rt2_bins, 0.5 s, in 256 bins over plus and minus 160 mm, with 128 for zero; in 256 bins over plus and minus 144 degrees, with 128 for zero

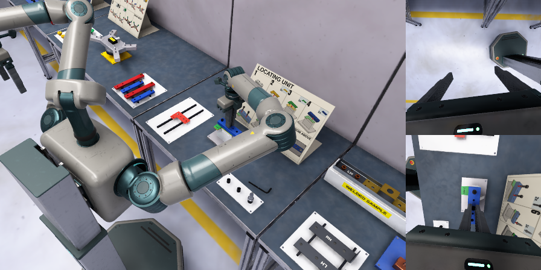R 608 -168 127, 0 1 -100, 97 -24 0, 10. L 78 572 315, 0 0 -100, 0 -100 0, 128. Base. Camera -199 -664 1069, 53 43 -73, 63 -78 0

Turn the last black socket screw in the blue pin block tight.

0 128 128 128 128 128 74 255 128 128 128 128 128 128 0 128 128 128
